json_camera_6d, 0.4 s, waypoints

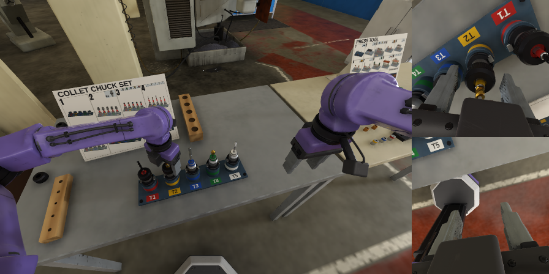R 247 72 427, 0 66 76, 98 -15 13, 59. L -131 102 568, 0 66 75, -89 -35 31, 64. Base. Head 0 49. Camera 1472, 0 -66 -75
{"right": {"position": [0.247, 0.072, 0.427], "rotation": [-0.193, -0.741, 0.643, 0.981, -0.146, 0.126], "gripper": 0.059}, "left": {"position": [-0.131, 0.102, 0.568], "rotation": [-0.464, 0.661, -0.590, -0.886, -0.348, 0.307], "gripper": 0.064}, "base": [0.000, 0.000, 0.000], "head": [-0.001, 0.849]}

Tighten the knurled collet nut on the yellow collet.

{"right": {"position": [0.247, 0.072, 0.427], "rotation": [-0.194, -0.740, 0.643, 0.981, -0.147, 0.128], "gripper": 0.059}, "left": {"position": [-0.131, 0.102, 0.568], "rotation": [0.133, 0.739, -0.660, -0.991, 0.099, -0.090], "gripper": 0.064}, "base": [0.000, 0.000, 0.000], "head": [-0.002, 0.849]}
